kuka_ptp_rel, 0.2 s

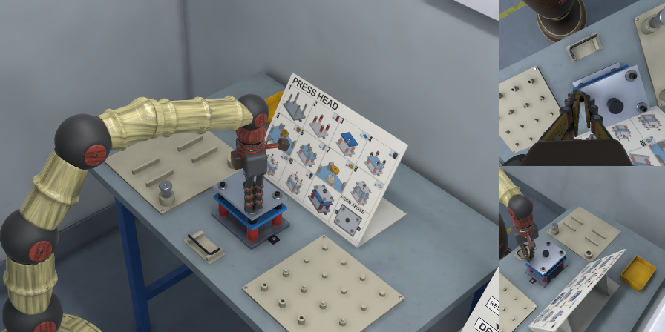R joints 16 10 20 80 0 70 -163, 598 -166 132, 0 0 -100, 56 83 0, 10. Torso joints 49. Base. Camera -514 -1050 1470, 59 47 -65, 62 -79 -1

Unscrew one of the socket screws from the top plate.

GRIP(25.0)
